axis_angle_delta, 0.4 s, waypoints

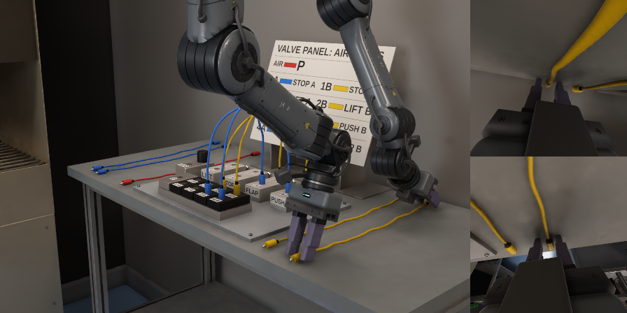R 161 -13 16, -24 -26 -93, 74 -68 0, 28. L 466 317 18, 54 59 -60, -74 68 0, 28. Base. Camera 152 -1045 472, -11 96 -25, 99 11 -1

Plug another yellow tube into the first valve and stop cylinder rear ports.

right position: 0.0 0.0 -0.1; rotation: 0.95 0.23 0.19 0.2; gripper: 0.0
left position: 0.0 0.0 -0.1; rotation: -0.67 0.74 -0.01 0.2; gripper: 0.0
base: 0.0 0.0 0.0
